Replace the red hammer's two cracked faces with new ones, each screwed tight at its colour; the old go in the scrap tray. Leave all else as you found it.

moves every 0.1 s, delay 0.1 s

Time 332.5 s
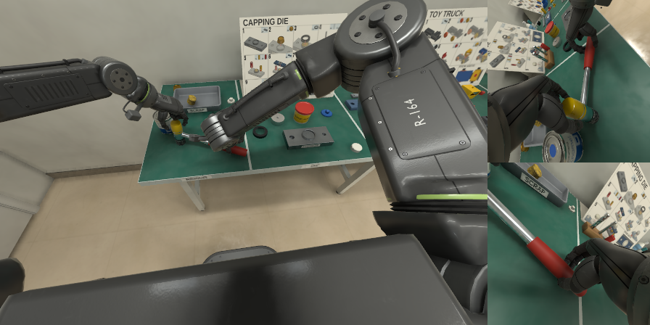C557 R485610339500600500522500597021t512521604i519555605m505555605r491536547l482535542e544525316 L441594349482598506416487448027t513488604i512434605m506463562r492466555l482467550e386530277

R501502499 L503498499511441494500
L503498500512445495500
L502497501511453496500
R501503499 L502497501508467498500
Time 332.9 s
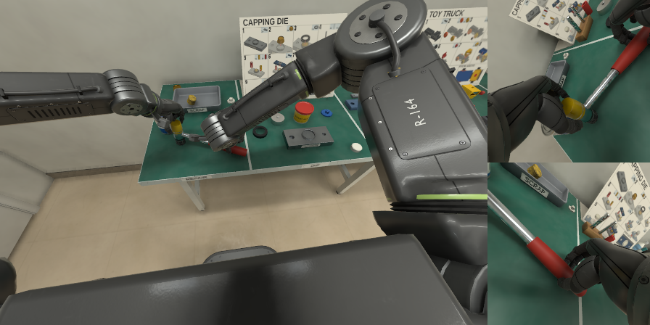C557 R485610339500600500522500597021t512521604i519555605m505555605r491536547l482535542e544525317 L441594348483598505463498407027t513488604i512434605m506463562r492466556l482467550e386526276

L501498501
hold
R501502499 Lt500497500i500503500
Lt500495500i500505500
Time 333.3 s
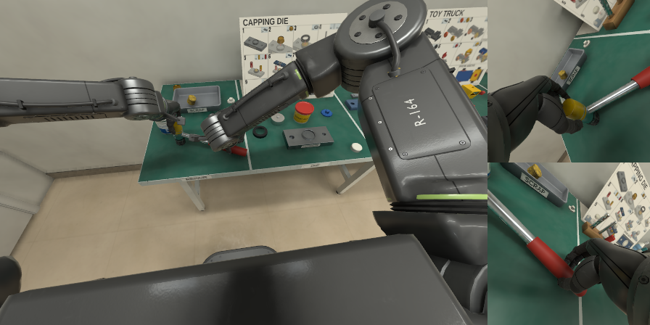C557 R485610339500600501522500597022t512521604i519555605m505555605r491536547l482535542e544525316 L441593349483598507490505401027t513488604i512434605m506463562r492466556l482467550e388526279

L501499500500500500500i500505500
Lt500496500i500505500
Lt500496500i500505500
Li500505500
